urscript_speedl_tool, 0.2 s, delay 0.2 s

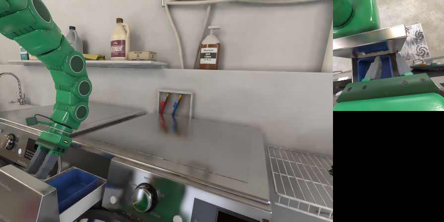R -379 305 473, -26 81 -53, -90 0 45, 42. Camera 1263, 1 20 98, 100 -4 0

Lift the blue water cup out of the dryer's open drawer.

speedl(in_tool([-0.026, -0.003, 0.025, 0.00, 0.00, 0.00]), a=5)
rq_move(179)
